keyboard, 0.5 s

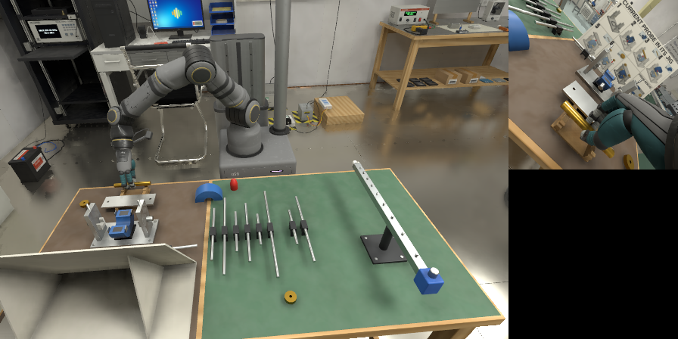R -416 590 727, 0 100 0, 8 0 -100, 10, tips 13 27 104, 18 50 105, 3 50 105. Base. Camera 637, -1 60 80, 100 2 0

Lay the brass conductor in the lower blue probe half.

> d15 r72 s73 x10
